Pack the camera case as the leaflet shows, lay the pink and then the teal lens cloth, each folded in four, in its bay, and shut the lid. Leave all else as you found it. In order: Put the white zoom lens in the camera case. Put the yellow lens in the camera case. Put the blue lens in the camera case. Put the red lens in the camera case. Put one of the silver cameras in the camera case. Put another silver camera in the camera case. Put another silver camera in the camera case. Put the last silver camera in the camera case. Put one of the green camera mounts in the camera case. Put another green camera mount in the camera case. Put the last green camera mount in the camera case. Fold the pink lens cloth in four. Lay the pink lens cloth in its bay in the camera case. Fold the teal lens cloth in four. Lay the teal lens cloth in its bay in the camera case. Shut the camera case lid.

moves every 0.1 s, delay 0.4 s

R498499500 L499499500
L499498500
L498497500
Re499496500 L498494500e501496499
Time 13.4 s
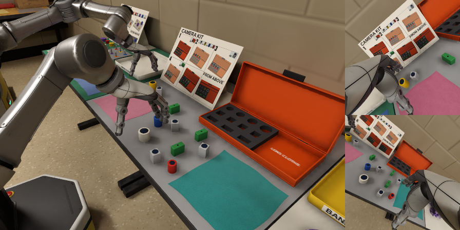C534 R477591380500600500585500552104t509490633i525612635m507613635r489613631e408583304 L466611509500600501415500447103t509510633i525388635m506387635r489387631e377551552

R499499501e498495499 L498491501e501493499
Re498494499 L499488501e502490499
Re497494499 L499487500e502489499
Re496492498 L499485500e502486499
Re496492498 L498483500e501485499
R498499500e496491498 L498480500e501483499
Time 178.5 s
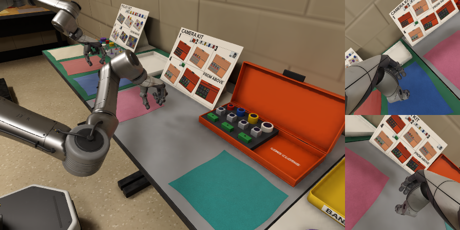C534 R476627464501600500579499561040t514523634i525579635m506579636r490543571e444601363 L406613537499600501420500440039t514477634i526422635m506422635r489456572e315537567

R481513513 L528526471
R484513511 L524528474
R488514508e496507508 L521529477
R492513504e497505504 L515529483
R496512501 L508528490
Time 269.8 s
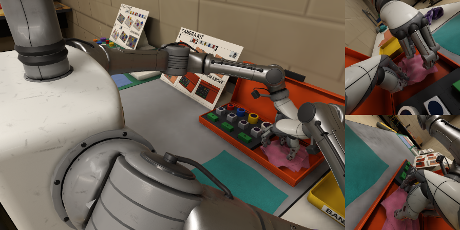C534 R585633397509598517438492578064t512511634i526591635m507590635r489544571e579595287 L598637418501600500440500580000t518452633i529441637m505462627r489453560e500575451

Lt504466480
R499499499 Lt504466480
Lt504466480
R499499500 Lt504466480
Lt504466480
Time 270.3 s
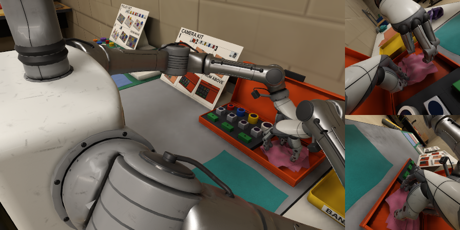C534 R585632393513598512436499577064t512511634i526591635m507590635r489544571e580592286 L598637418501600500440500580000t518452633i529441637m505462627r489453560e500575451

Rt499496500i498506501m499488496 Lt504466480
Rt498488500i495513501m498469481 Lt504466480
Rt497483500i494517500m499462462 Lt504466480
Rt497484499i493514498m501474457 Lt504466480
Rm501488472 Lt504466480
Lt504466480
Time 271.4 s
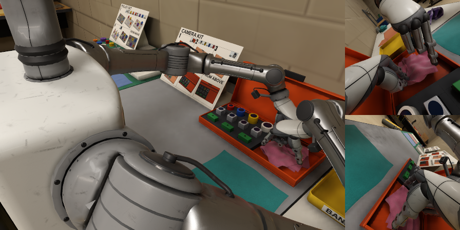C534 R585632393513598512436499577073t509490633i516611635m506547586r489544571e580592286 L598637418501600500440500580000t518452633i529441637m505462627r489453560e500575451

R498500499499503500500t502511500i500490500 Lt504466480
R498500500500503500500t502510500i500491500 Lt504466480
R498500500500503500500t502509500i500491500 Lt504466480
R497500499500503500500t502509500i500490500 Lt504466480
R497500499500503500500t502510500i500490500 Lt504466480
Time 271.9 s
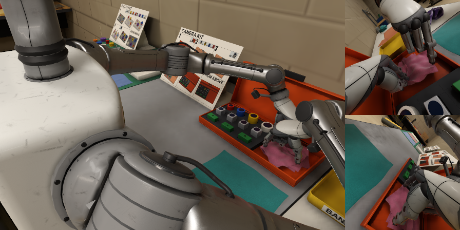C534 R585632393514598511438500578057t510501634i516602636m506547581r489544571e580592285 L598637418501600500440500580000t518452633i529441637m505462627r489453560e500575451

R498500499500503500500t502509500i500490500 Lt504466480
R498500499500503500500t502509500i500490500 Lt504466480
R497500499500503500500t501507500i500494500 Lt504466480
R497500499500503499500t501505500i500494499 Lt504466480
R498500499500503499500t500505499i501489498m500500499r500500499 Lt504466480
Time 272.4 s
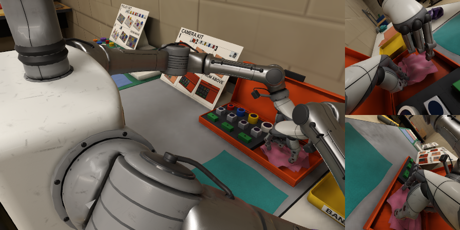C534 R584632393514598510442500581037t513515634i516587636m506547581r489544571e579593284 L598637418501600500440500580000t518452633i529441637m505462627r489453560e500575451

R499500499500503500500t500499500i500498500m501500500r500500501 Lt504466480
R498500499500503500500t500501500i499501500 Lt504466480
R498501499500503500500t500500501r500500501 Lt504466480
R498502500500503500500t500501500 Lt504466480
R498503500500502500500m499500500 Lt504466480
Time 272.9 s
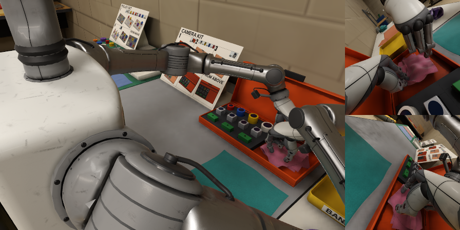C534 R584633392515598509446500584019t514525634i517575635m506547580r489544571e579594283 L598637418501600500440500580000t518452633i529441637m505462627r489453560e500575451

R497505500500502500500 Lt504466480
R498507500 Lt504466480
R499508500500502500500 Lt504466480
R499508500 Lt504466480
R499507500 Lt504466480
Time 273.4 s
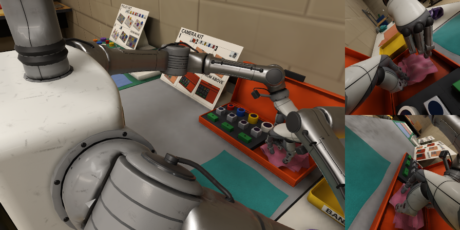C534 R584634392515598508451500587019t515526634i516576635m507547580r489544572e578595282 L598637418501600500440500580000t518452633i529441637m505462627r489453560e500575451

R499505500500501499500 Lt504466480
R499503499 Lt504466480
Lt504466480
Lt504466480
Lt504466480
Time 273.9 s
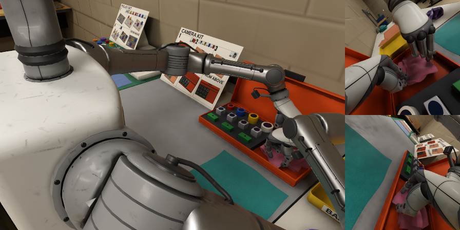C534 R583638392515599508453500588019t515526634i516576635m506547580r489544572e577598282 L598637418501600500440500580000t518452633i529441637m505462627r489453560e500575451

Lt504466480
R499500501 Lt504466480
R499503501 Lt504466480
R499504501 Lt504466480
R500504500 Lt504466480
Lt504466480
R500502499 Lt504466480
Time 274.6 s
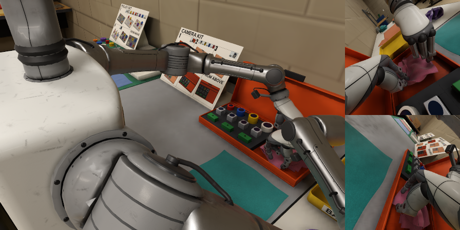C534 R583640392516598508454500589019t515526634i516576635m506547580r489544572e576598281 L598637418501600500440500580000t518452633i529441637m505462627r489453560e500575451

Ri500500501 Lt504466480
Rt500503499i500499500r500500499 Lt504466480
Rt501508499i501493499m500500497r500500497 Lt504466480
Rt500506499i500496499r500500497 Lt504466480
Rt500504499i501495499m500500496r500500497 Lt504466480
R499501499t499501500i500498500m500500497r500500497 Lt504466480
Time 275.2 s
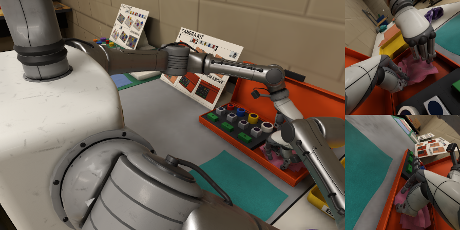C534 R584641392516598509454500589019t515526634i516575635m506547580r489544572e576599282 L598637418501600501440500580000t518452633i529441637m505462627r489453560e500575450

Rt499499500i500499500m500500497r500500497 Lt504466480
Rt499498501i500501501r500501498 Lt504466480
Rr500501500 Lt504466480
Rt500507499i501493499m500500501r500500501 Lt504466480
R499502499t502521494i503480494m500501500 Lt504466480
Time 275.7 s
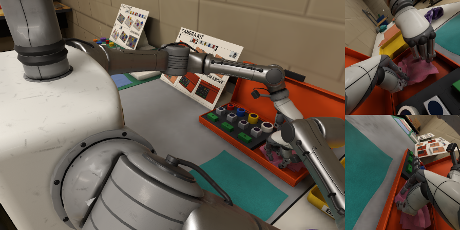C534 R584641392516598509454500589011t516532633i517572634m507547575r489544566e576599282 L598637418501600500440500580000t518452633i529441637m505462627r489453560e500575450

Rt504533486i506467486m500501498r500500498 Lt504466480
Rt503531485i505470485m500500497 Lt504466480
Rt502527487m500500497r500501497 Lt504466480
R500500500t502527487m500500497r500501497 Lt504466480
R500501500t503528486i505473486m500500497 Lt504466480
Rt503529485i505472485m500501497r500501498 Lt504466480
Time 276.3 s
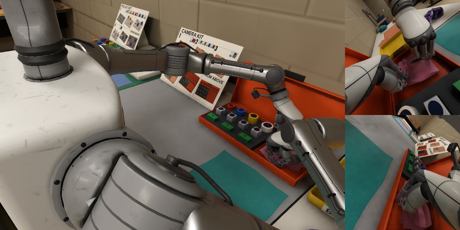C534 R584641392516598508454500589000t518543631i518559632m507548574r489544566e576599281 L598637418501600500440500580000t518452633i529441637m505462627r489453560e500575451

Rt503529485i505471485r500501498 Lt504466480
Rt503530484 Lt504466480
Rt504531484i506470484 Lt504466480
Rt504532484 Lt504466480
Rt504532484i506470483 Lt504466480
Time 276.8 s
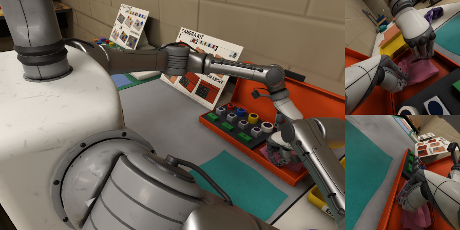C534 R584641392516598508454500589000t518544631i518559633m507548568r489546561e576599282 L598637417501600501440500580000t518452633i529441637m505462627r489453560e500575450

Rt504533483i506470483 Lt504466480
R499501500t504533483i506469483 Lt504466480
Rt504533483 Lt504466480
Rt504533483i506468482 Lt504466480
Rt504534482 Lt504466480
Rt504534482 Lt504466480
Rt504534482 Lt504466480
Rt504534482 Lt504466480
Rt504534482 Lt504466480
Rt504534482 Lt504466480
Rt504534482 Lt504466480
Rt504534482 Lt504466480
R499499500t504534482 Lt504466480
R499498500t504534482 Lt504466480
R500497500t504534482 Lt504466480
R501494499t503529486i505472485 Lt504466480
R501492499t502521491i503480491m500501499r499501499 Lt504466480
R500492500t501515495i502486495 Lt504466480
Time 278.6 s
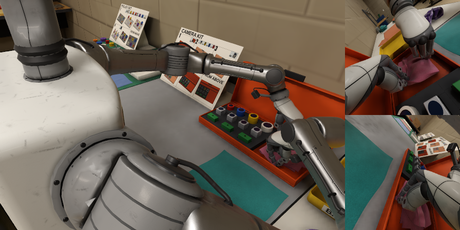C534 R584641392516598508454500589000t518544633i518559634m507549568r489546560e576599282 L598637418501600500440500580000t518452633i529441637m505462627r489453560e500575450

R499493500t501516494i501484493 Lt504466480
R500494500t501516494 Lt504466480
R500495500t501517493m500499501 Lt504466480
Rt501516494i502486494 Lt504466480
Rt501515494r501499501 Lt504466480
